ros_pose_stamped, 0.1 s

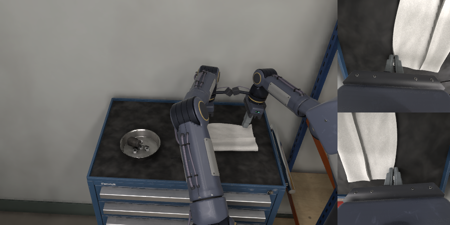R 634 40 16, -5 17 -98, 100 6 -4, 3. L 633 207 17, -4 -1 -100, -100 -7 4, 4. Camera -370 301 891, 77 4 -64, 6 -100 1
right_pose: {position: {x: 0.6342, y: 0.0398, z: 0.0162}, orientation: {x: -0.683, y: -0.725, z: -0.048, w: 0.077}}
right_gripper: {position: 0.0026}
left_pose: {position: {x: 0.6329, y: 0.2065, z: 0.0170}, orientation: {x: 0.730, y: -0.683, z: -0.011, w: 0.015}}
left_gripper: {position: 0.0036}

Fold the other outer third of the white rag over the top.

right_pose: {position: {x: 0.6296, y: 0.0391, z: 0.0319}, orientation: {x: -0.681, y: -0.727, z: -0.063, w: 0.057}}
right_gripper: {position: 0.0000}
left_pose: {position: {x: 0.6292, y: 0.2066, z: 0.0315}, orientation: {x: 0.728, y: -0.686, z: 0.006, w: -0.004}}
left_gripper: {position: 0.0000}
